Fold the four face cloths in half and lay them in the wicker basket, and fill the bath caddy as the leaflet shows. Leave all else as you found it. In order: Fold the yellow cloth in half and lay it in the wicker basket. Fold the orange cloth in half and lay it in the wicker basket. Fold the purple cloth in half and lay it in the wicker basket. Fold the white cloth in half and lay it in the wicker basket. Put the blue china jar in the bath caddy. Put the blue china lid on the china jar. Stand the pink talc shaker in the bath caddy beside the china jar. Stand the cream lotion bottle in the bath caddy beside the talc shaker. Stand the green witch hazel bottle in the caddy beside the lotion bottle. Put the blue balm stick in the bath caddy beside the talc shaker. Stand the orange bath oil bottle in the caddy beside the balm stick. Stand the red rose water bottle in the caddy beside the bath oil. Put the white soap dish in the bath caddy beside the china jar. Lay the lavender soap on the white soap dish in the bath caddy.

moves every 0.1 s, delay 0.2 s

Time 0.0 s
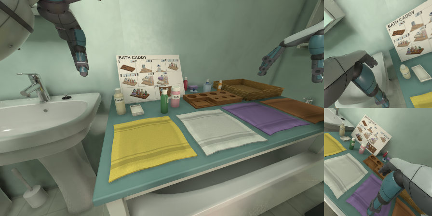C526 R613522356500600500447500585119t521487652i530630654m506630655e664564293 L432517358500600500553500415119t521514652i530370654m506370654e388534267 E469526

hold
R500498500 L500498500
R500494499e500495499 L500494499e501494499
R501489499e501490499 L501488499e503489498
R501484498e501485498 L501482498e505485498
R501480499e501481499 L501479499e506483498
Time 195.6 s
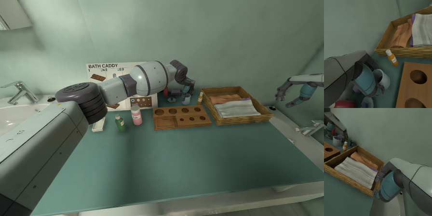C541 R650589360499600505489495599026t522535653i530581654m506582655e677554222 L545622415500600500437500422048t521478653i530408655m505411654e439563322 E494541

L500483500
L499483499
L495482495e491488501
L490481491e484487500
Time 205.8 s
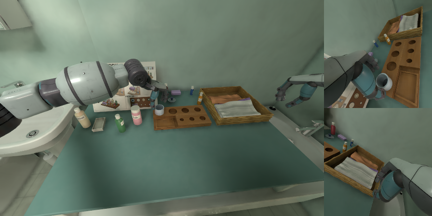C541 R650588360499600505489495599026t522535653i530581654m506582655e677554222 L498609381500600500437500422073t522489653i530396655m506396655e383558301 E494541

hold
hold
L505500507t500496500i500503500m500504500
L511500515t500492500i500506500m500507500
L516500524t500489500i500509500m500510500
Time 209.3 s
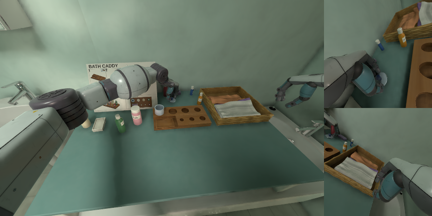C541 R650589360499600505489495599026t522535653i530581654m506582655e677554222 L520627419500600500437500422036t521471653i530414654m506414654e422567319 E494541

Lt500497500i500504500
Lt500497500i500505500m500505500
Lt500497500i500505500m500505500
Lt500497500i500505500
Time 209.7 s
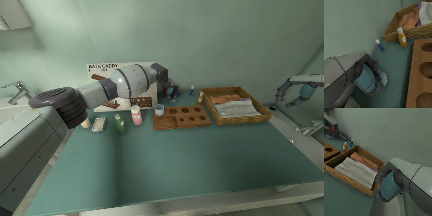C541 R650589360499600505489495599026t522535653i530581654m506582655e677554222 L520627419500600500437500422028t521467653i530418654m506419654e422566319 E494541

Lt500497500i500505500m500505500
Lt500496500i500505500m500505500
Li500505500
Lt500496500i500505500m499505500
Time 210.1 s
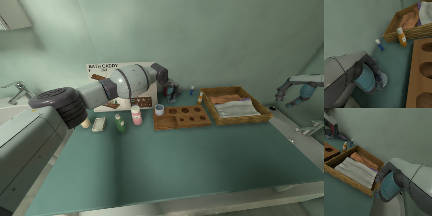C541 R650589360499600505489495599026t522535653i530581654m506582655e677554222 L520627419500600500437500422018t522464653i530425655m506425654e422566319 E494541

Lt500501500i500500499m499505500
Li500500499m500505500
Lm500505500
Lt500495499i500505499m500500499
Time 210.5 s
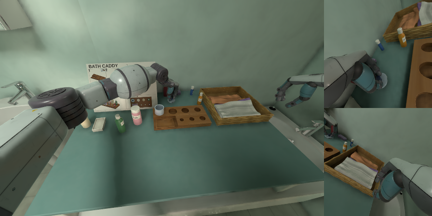C541 R650589360499600505489495599026t522535653i530581654m506582655e677554222 L520627419500600500437500422013t521462653i530427655m506430655e422566319 E494541

L500498500t501490498i500507499m500500499
L501495500t500491498
L501491500t501491498m500501499
L501489499i499507498
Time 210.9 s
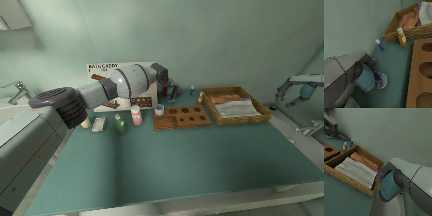C541 R650589360499600505489495599026t522535653i530581654m506582655e677554222 L520627419500600500437500422011t521462653i530428655m506433654e422566319 E494541

L500487500
L500486500
L499483498
L497481495
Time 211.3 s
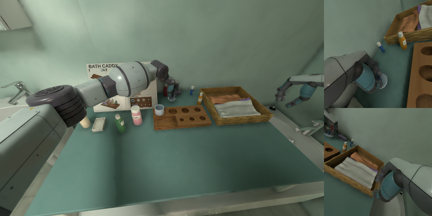C541 R650589360499600505489495599026t522535653i530581654m506582655e677554222 L520622419500600500437500422010t521461653i530427655m505433653e422564319 E494541

L494478489e485486498
L493477484
L490478480
L488481479t502491498i500508497
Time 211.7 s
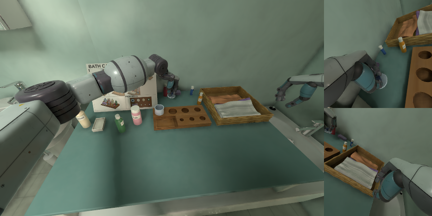C541 R650589360499600505489495599026t522535653i530581654m506582655e677554221 L518614415500600500437500422010t521461653i530427655m505433653e418560319 E494541

L487486477t502490498i500509497
L487490476t502489498i500510497
L483493472t502489497
L481495469e469495486
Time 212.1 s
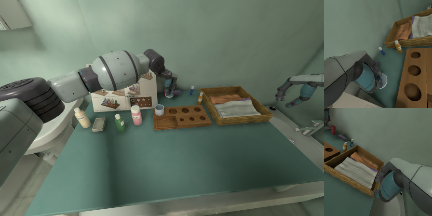C541 R650589360499600505489495599026t522535653i530581654m506582655e677554222 L514607407500600501437501422010t521461653i530428655m505433653e408556316 E494541

L480496468i499510496
L481496470
L483497474
L486498478
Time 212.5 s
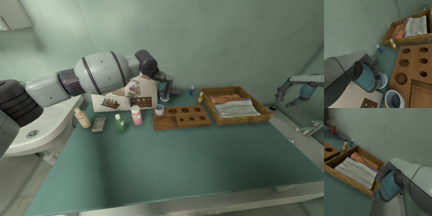C541 R650589360499600505489495599026t522535653i530581654m506582655e677554222 L506604393500600501437501422009t521460653i531428655m505433653e395555310 E494541

L490500483
L493503486
L495507489e492500495
L496509492
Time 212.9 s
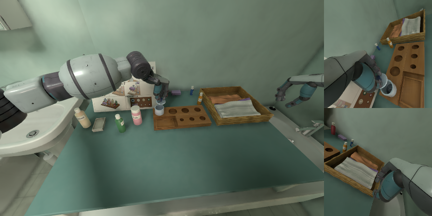C541 R650589360499600505489495599026t522535653i530581654m506582655e677554222 L501604385500600501437501422010t521460653i530428655m505433653e386555304 E494541

L498509495
L499507498
hold
L499501500
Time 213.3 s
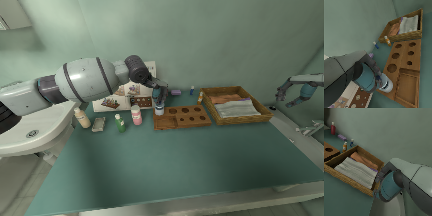C541 R650588360499600505489495599026t522535653i530581654m506582655e677554222 L499606381500600500437500422010t521460653i530428655m505433653e384556302 E494541

hold
Lt503489497m501500500
hold
L499502501
L499504501
L499505501t503493499i499508498m500500501
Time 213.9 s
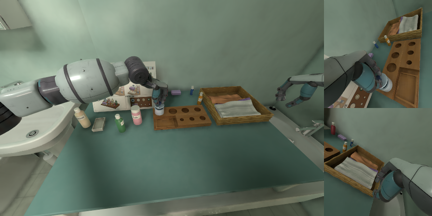C541 R650588360499600505489495599026t522535653i530581654m506582655e677554222 L499608381500600500437500422010t521460653i530428655m506433653e383556302 E494541

L500503501
L500503500i499508497
L500503500
L500503500
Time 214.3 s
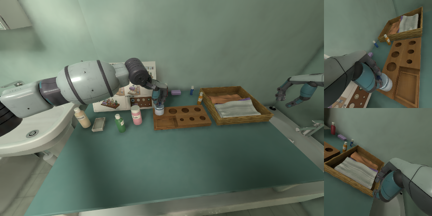C541 R650588360499600505489495599026t522535653i530581654m506582655e677554222 L499609381500600500437500422011t522461653i530428655m506432654e383557302 E494541

L500502500
L500503500
L500503500t502491498
L500503499t502491497
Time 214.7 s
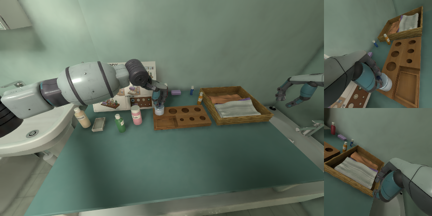C541 R650588360499600505489495599026t522535653i530581654m506582655e677554222 L499611381500600500437500422011t522462654i530428655m506432654e383558302 E494541

L500504499t502490497i500508497
L500505499t502489497i500509497
Li499510497m500501499
L500505500
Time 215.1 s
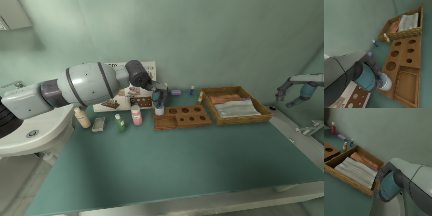C541 R650588360499600505489495599026t522535653i530581654m506582655e677554222 L499611381500600500437500422011t522461653i530428654m506432655e383559302 E494541

Lt502489497i499510497
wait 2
L500504500t501494499i500505499
Lt500500501i499500500m500500501
L500503500t500501500i500499500m500499500
hold
Lt500501499i500499499m500498499
Lt500501500i500499500m500498500
L500498500t500505500i500494500m500494500
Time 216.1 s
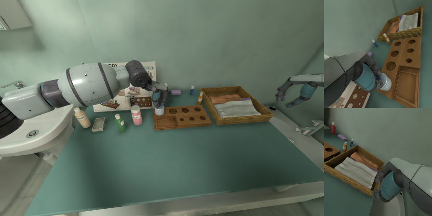C541 R650588360499600505489495599026t522535653i530581654m506582655e677554222 L499611381500600500437500422012t521462653i530427655m506432654e383559302 E494541

L500493500t500510500i500488500m500488500
L500493500t500512500i500486500m500485500
Lt500511500i500488500m500485500
Lt500510500i500490500m500487500
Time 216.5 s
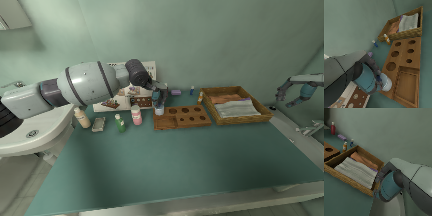C541 R650588360499600505489495599026t522535653i530581654m506582655e677554221 L499610381500600500437500422028t521469653i530419654m506423654e383558302 E494541

Lt500510500i500491500m500488500
Lt500511500i500490500m500488500
Lt500512500i500489500m500488500
L500496500t500508500
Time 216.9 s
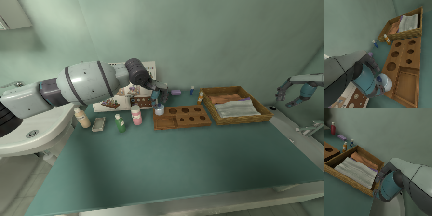C541 R650588360499600505489495599026t522535653i530581654m506582655e677554222 L499610381500600500437500422055t521481653i530405655m506406654e383558302 E494541

L500491500t500503500e499492500
L498484499t500499500
L497479498
L494478496
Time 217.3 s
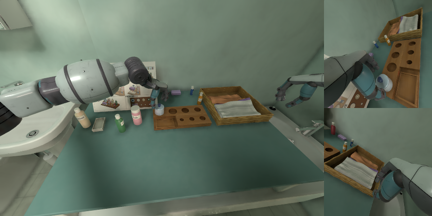C541 R650589360499600505489495599026t522535653i530581654m506582655e677555222 L499607381500600500437500422074t521490653i530396655m506396654e383557302 E494541

L492478495
L485480492
L478482489e482490487
L471485488e475490481
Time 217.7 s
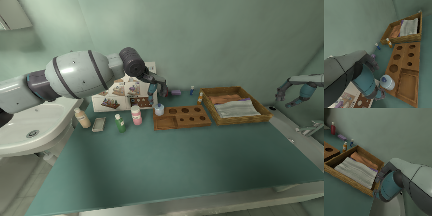C541 R650589360499600505489495599026t522535653i530581654m506582655e677554222 L496598379500600500437500422072t521489653i530396654m506396654e381553301 E494541

L467488486e475492479
L464494486499501500500e474497476
L462501486499503500500e473501473
L463508485499504500500e472503471
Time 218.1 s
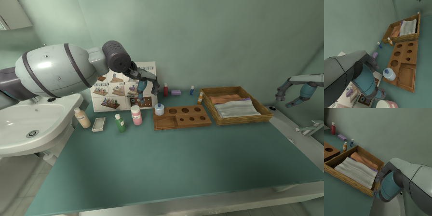C541 R650589360499600505489495599026t522535653i530581654m506582655e677555222 L483592374500600501437500423072t521489653i530396654m506396654e371549293 E494541

L466510485500504500500
L475511488500504500500
L487512494499503500500
L496515498499502500500
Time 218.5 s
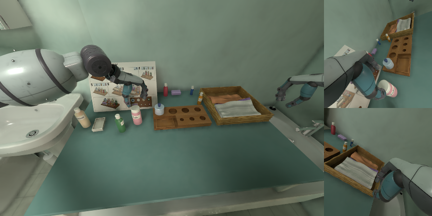C541 R650588360499600505489495599026t522535653i530581654m506582655e677554221 L468595367500600501433501426072t521489653i530396654m506396654e360550281 E494541

L499517500
L499518501
L499518501
L500516501
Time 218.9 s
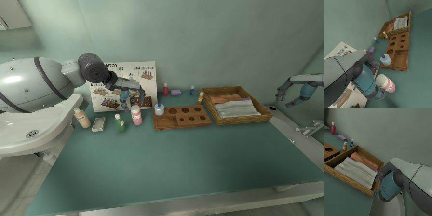C541 R650588360499600505489495599026t522535653i530581654m506582655e677554221 L466601366500600500431500428072t521489653i530396654m506396654e357553278 E494541

L500513501
L501508501
hold
L500500500
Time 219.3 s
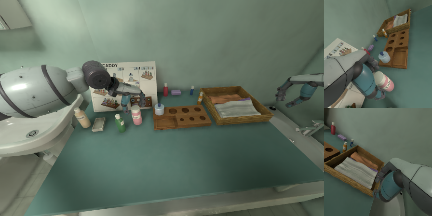C541 R650588360499600505489495599026t522535653i530581654m506582655e677554222 L466607367500600500431500428072t521489653i530396654m506396654e358556278 E494541

hold
Lt500499500i500501500
Lt500495500i500504500m500504500
Lt500494500i500505500
Li500505500m500504500
